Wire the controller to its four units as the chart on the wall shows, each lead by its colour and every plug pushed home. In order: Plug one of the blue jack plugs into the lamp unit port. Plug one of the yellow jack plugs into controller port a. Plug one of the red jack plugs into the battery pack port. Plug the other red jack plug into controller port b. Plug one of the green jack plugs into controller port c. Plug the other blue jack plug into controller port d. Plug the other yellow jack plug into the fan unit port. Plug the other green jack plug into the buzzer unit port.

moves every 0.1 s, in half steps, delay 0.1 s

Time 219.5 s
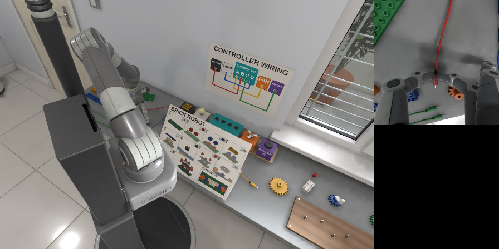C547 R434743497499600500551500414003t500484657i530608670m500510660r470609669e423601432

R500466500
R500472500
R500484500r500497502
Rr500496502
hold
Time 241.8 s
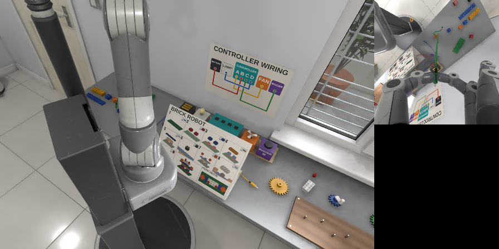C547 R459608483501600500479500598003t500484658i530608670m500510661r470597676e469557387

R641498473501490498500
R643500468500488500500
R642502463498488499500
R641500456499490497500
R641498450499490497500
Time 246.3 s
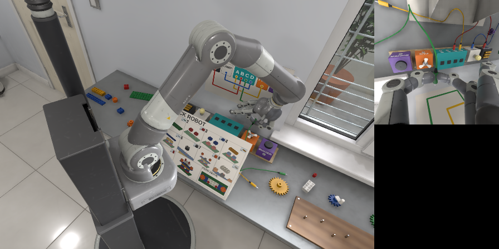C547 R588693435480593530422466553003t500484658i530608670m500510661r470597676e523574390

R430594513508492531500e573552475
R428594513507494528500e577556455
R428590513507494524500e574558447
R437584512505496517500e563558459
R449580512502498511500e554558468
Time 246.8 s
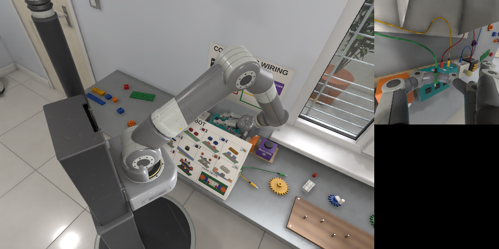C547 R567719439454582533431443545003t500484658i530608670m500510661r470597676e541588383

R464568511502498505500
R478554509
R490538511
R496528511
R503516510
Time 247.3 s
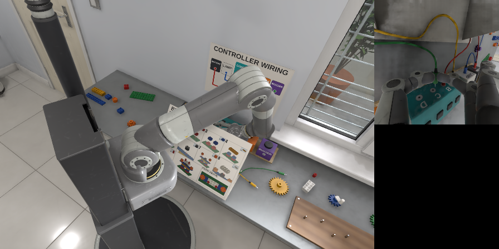C547 R558736442449579534434439543003t500484658i530608670m500510661r470597676e551600380

R504508506
R505502504
R503500503
hold
R502500501
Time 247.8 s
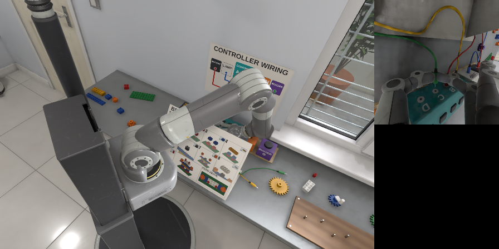C547 R559739444449579534433439543003t500484658i530608670m500510661r470597676e552603381

hold
hold
R500498500
hold
hold
hold
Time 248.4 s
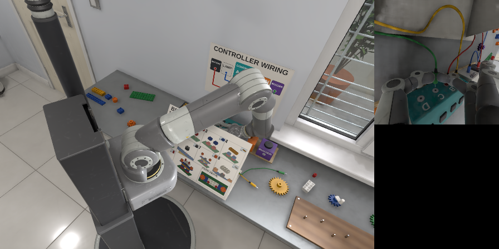C547 R559738444449579534433439543003t500484658i530608670m500510661r470597676e552603381

R501498504
R501496509
R503496510
R504498508
R504500506
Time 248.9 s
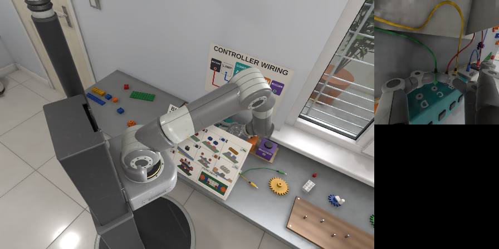C547 R559738446449579534433439543003t500484658i530608670m500510661r470597676e552603382

R504500506
R502500505
hold
hold
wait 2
R500502500
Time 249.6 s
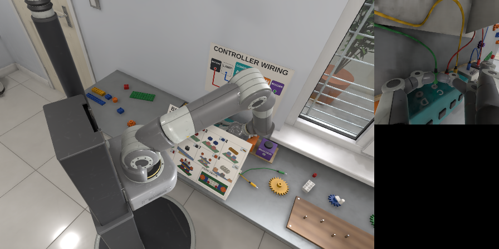C547 R560738447449579534433439543003t500484658i530608670m500510661r470597676e552603383

hold
hold
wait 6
R502500505
R504500508
R506500508
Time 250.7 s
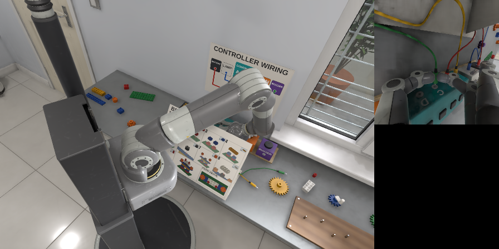C547 R560738447449579534433439543003t500484658i530608670m500510661r470597676e552604383

R507500511
R508500513
R508500513
R508500513
R508500513
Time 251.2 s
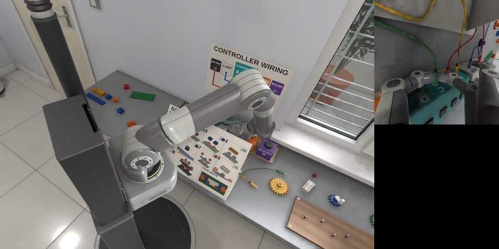C547 R561738449449579534434439543003t500484658i530608670m500510661r470597676e553605384

R505500510
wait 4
R504500508
hold
R503500503
R500502500
hold
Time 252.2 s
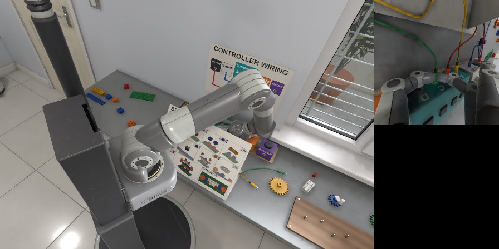C547 R562738449449579534434439543003t500484658i530608670m500510661r470597676e553605384

R498500499
hold
R499500497
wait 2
R499502497501500503500t500509495m500485491
R499502497502500505500t500500501m500499500
Rt500498500m500501500
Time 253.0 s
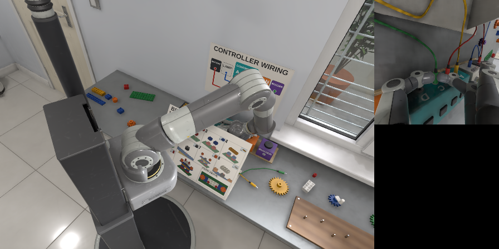C547 R562738449449579534434438543003t500484658i530608670m500510661r470597676e553605384

Rt500497500m500503500
Rt500496500m500504500
R498500499t500492500i500505497m500510500r500508496
R501496498i500507495m500512499r500516490
R501492496t500496500m500507499r500516490
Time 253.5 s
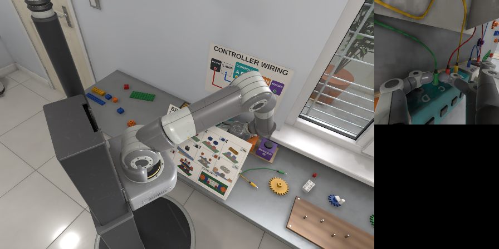C547 R562738449447578535435437542012t500480658i530609670m500515661r470598675e554606383

R505486491i500511491r500516489
R507478487500502500500i500509492r500513490
R505468485498510495500i500509492r500510492
R500458487494520492500t500499500i500509492m500501500r500507495
R485450501489532488500i500507494e443418499
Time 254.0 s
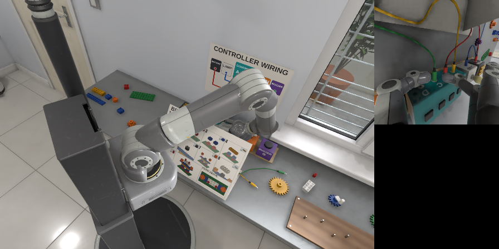C547 R563733447450579536435438545023t500476658i530617663m500522660r470621660e551601381

R471448517484544484500i500503497e421404514
R452454534481552483500i500504496e402406531
R440462545478556484500i500504496
R439470546479550486500i500503497
R444476540482540490500i500503497
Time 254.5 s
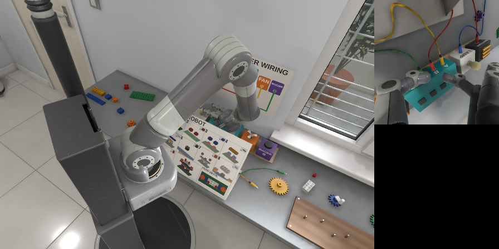C547 R554721452478590539455455577025t500475658i530620661m500523660r470624657e529578386

R448482533483536494500i500503497e424466541
R446484532483534494500i500503497e427474538
R443486531482532496500i500503497e427478538
R439486527484532498500i500503497e427484538
R439488527484532498500i500503497e430488537
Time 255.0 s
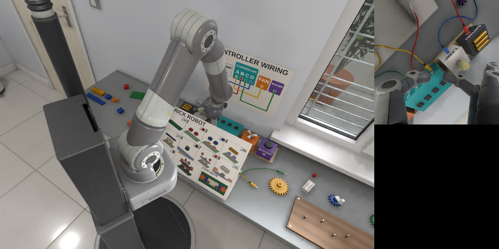C547 R539716461496596528483472595025t500475658i530618663m500523660r470624657e507568397

R438490527484534498500e433492534
R434492525484536498500i500505496e438496531
R430496524483536500500e447500530
R426498523482538502500i500505496e456504529
R416500521483544505500i500505496e456506529
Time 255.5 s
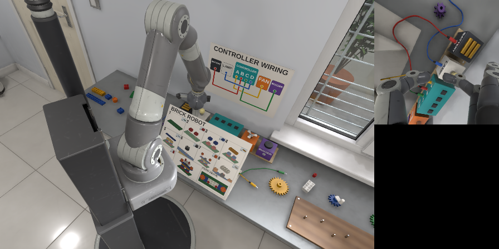C547 R521714467503599513515487598025t500475658i530619662m500523660r470624657e490566406

R400504520485554505500i500504496e445508529
R383508518488562504500
R373514511492566504500i500504496
R372520497497568503500
R376526478499570502500
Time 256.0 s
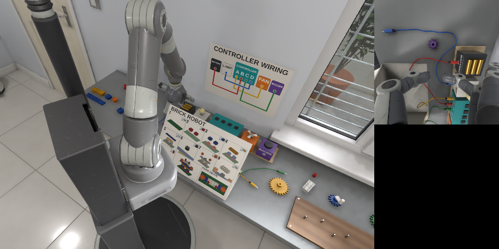C547 R492715472502600499563499577025t500475658i530621661m500523660r470624657e474568413

R384530463502572501500
R398534451502572501500
R416536445500570500500
R431538444500566500500i500505496
R444536448502560501500
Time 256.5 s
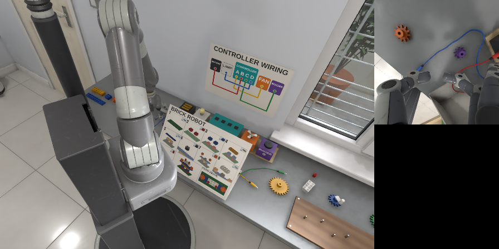C547 R462724461501600498598499520025t500475658i530621660m500523660r470624657e455569413

R461528461501548503500i500503497
R476522471499536502500
R487514483500522500500
R494508492500512500500
hold
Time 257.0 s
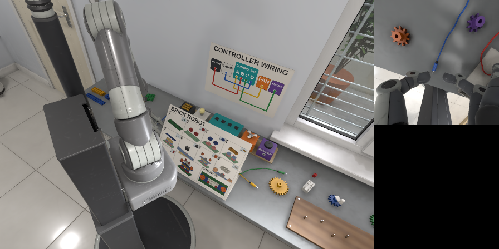C547 R452731452500600499598499479025t500475658i530625657m500523660r470624657e446572413

R501500498
hold
hold
hold
R500510500
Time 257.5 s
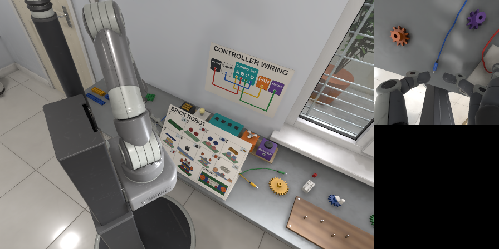C547 R451732451500600498597500477025t500475658i530625657m500523660r470624657e446572413

R500522500
R500536500
R500544500
R501542498502502501500
R502534501
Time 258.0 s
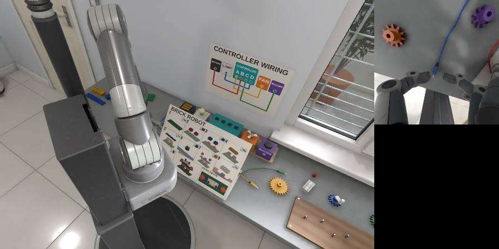C547 R451739451500600498597499477025t500475658i530625657m500523660r470624657e447576420

R503526499
R501524498
R498520499
R499514502
hold
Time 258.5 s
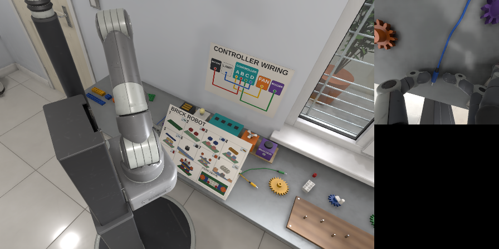C547 R451747451500600499597500476025t500475658i530625657m500523660r470624657e449582427

hold
hold
Rt500505500m500495500
hold
Rm500495500
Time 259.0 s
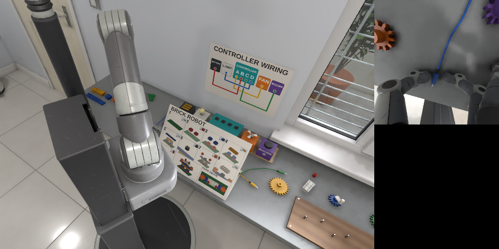C547 R451748451500600499597500476021t500477658i530625657m500521660r470624657e449582428

Rt500503500m500495500
Rt500503500m500495500
Rt500503500m500495500
Rt500504500m500495500
Rt500504500m500495500
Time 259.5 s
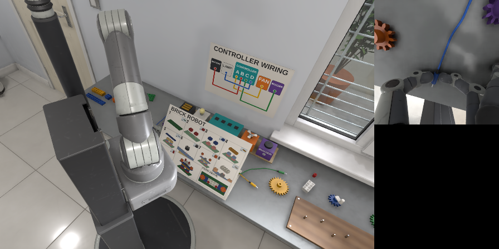C547 R451748451500600499597500476009t500481658i530625657m500514660r470624657e449582428

Rt500502498i500499501m500495497
Rt500508495i500494505m500486492r500495505
R500498500t500506496i500493506m500489494r500493506
R500492500t500503499i500493506m500495498r500493506
R498484499t500503499i500494505m500495498r500496503
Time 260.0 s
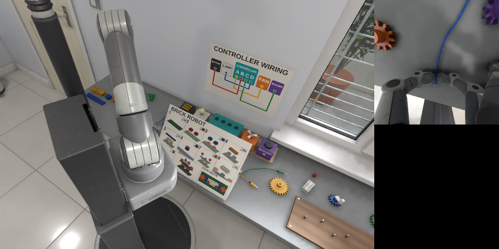C547 R452747451500600499597500476004t500483657i530620661m500511659r470620661e449582428

R499478497t500504498m500494497r500497502
R501472498i500497502m500493497r500498502
R503466499t500503499m500495498r500498502
R502466501
R500470500t500504498i500501499m500494497r500502498
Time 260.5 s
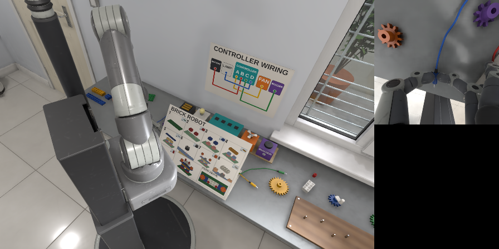C547 R452740451500600499597500476004t500483658i530614665m500511660r470616664e448577422

R499480502
hold
Rt500505498i500499500m500493496
hold
Rt500506497i500499501m500491495r500504497
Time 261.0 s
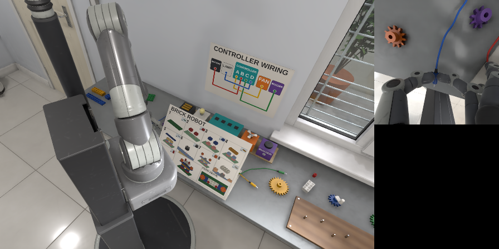C547 R451736451500600499597500476004t500484658i530614665m500511660r470614666e447574417

R502494501500496500500
R505486504500488500500t500506497i500498502m500489495r500503497
R511472512500476500500
R515456522499462502500t500507496i500497502m500488493r500499500
R525440532497450501500t500508496m500487493r500495503
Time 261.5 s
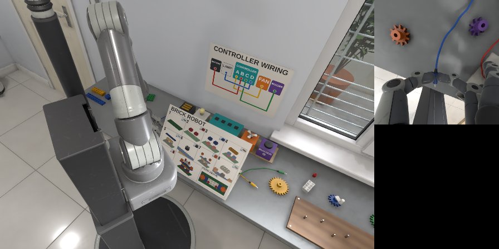C547 R453732453500600499599500489003t500484658i530612667m500510660r470617664e448573415

R535428540498440499500t500509495i500498502m500486492r500493505
R544422549500434500500
R553422559500434500500t500510495i500497502m500485491r500495503
R560422564498436499500i500500499m500484490r500497502
R564422565498436499500
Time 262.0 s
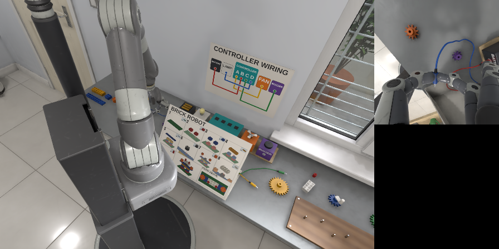C547 R465712466500600499588500547003t500484658i530609669m500510660r470609669e460565406

R567426562500436500500t500511494i500498501m500483489r500498501
R566430559500434500500
R565436550501430498500t500512493i500495503m500481488r500497502
R566444536503424499500
R567456519503422499500i500497502m500480487r500497502e525494490
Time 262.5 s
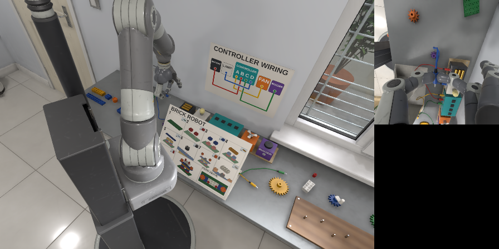C547 R484692482501600500542500591003t500484658i530606670m500510660r470606670e470564404

R566466506505422498500t500513492i500497502m500479486e522494486
R565476497507424498500
R566486487510430501500t500514491i500497501m500478485r500497501
R569498480514438503500
R571516472517448506500t500515491i500498501m500477484r500497501
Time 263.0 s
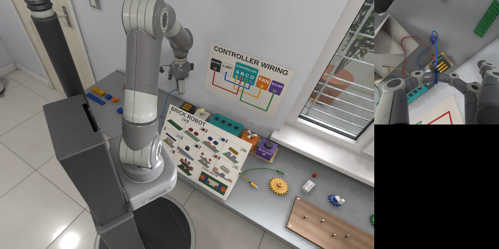C547 R503685482499600508473493596003t500484658i530602673m500510660r470602672e478562400

R572530464520458509500
R577542457522468510500t500516490i500498502m500476483r500498501
R579550451519476511500i500497502m500475482r500498502
R579556449517478512500
R582558448517478512500t500517489i500497501m500474481r500497502
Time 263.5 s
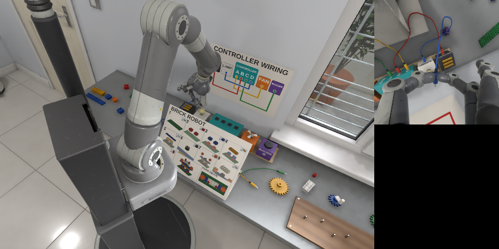C547 R523696472485596523444473578003t500485658i530599674m500510660r470600674e491562395

R582556446519478513500m500473480r500497501
R582556442518478515500i500497501r500497501
R584560436516478516500e608552494
R581564431516478516500e610562488
R576566429516478516500
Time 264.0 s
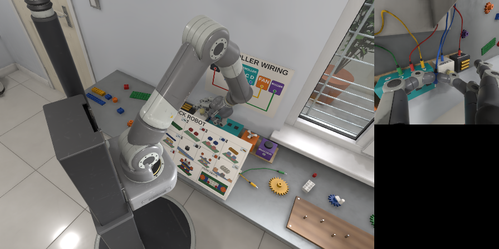C547 R545712457466588532435453560002t500485658i530596676m500510660r470596676e517572394

R569564431514480515500
R559560436511482512500e593576459
R547558444507486509500e584574441
R541554455504492506500e571568438
R533548471501496503500e551556452
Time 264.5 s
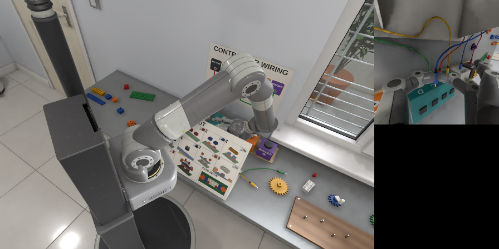C547 R561729440450580534433439543002t500485658i530595676m500510660r470596676e545592384

R522540486e534544470
R513530498e522532485
R511520504e515522495
R508512507
R504506506
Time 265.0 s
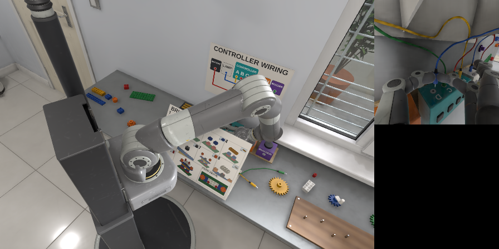C547 R566737438449579534433439542002t500485658i530595676m500510660r470596676e554604376

R504502506
hold
hold
R500500500
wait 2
R504500501
